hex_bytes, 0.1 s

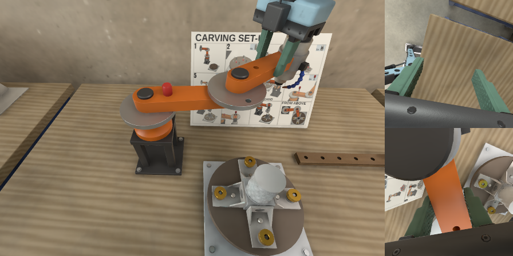R 167 191 340, 0 100 0, 54 0 -84, 43. L -484 262 56, 0 100 0, -7 0 100, 72. Base. Head 0 50. Camera 468, 0 77 64, 100 0 0

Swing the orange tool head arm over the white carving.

7FE84B8008028038FCB2E80080080080080080057C800800800800800
